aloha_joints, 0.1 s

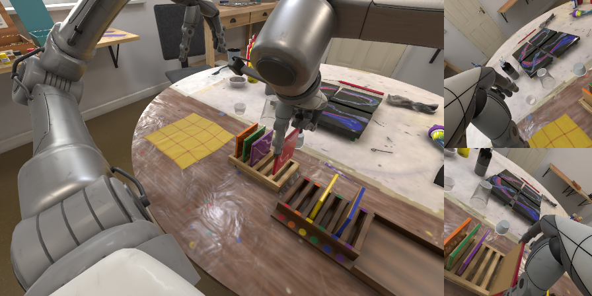R joints 117 12 -70 88 -104 94 -83, 450 228 144, 0 1 -100, 100 5 0, 58, tips 11 1 134, 17 102 136, 7 48 68, -11 46 60. L joints 8 92 40 120 96 -99 34, 444 507 263, 0 0 -100, -100 0 0, 104, tips 9 10 133, 25 -112 135, 7 -113 135, -11 -113 131. Torso joints 455. Base. Head 48 40. Camera 110 66 413, 51 56 -65, 74 -67 0
[0.134, 1.602, 0.707, 2.101, 1.671, -1.731, 0.587, 1.00, 0.009, 0.010, 0.133, 0.025, -0.112, 0.135, 0.007, -0.113, 0.135, -0.011, -0.113, 0.131, 2.035, 0.215, -1.221, 1.532, -1.807, 1.649, -1.452, 0.56, 0.011, 0.001, 0.134, 0.017, 0.102, 0.136, 0.007, 0.048, 0.068, -0.011, 0.046, 0.060, 0.455, 0.000, 0.000, 0.000, 0.839, 0.706]

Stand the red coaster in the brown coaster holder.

[0.134, 1.602, 0.707, 2.101, 1.671, -1.731, 0.587, 1.00, 0.009, 0.010, 0.133, 0.025, -0.112, 0.135, 0.007, -0.113, 0.135, -0.011, -0.113, 0.131, 2.028, 0.254, -1.218, 1.602, -1.793, 1.663, -1.424, 0.41, 0.012, 0.020, 0.134, 0.017, 0.084, 0.137, 0.007, 0.048, 0.068, -0.011, 0.045, 0.061, 0.455, 0.000, 0.000, 0.000, 0.839, 0.706]
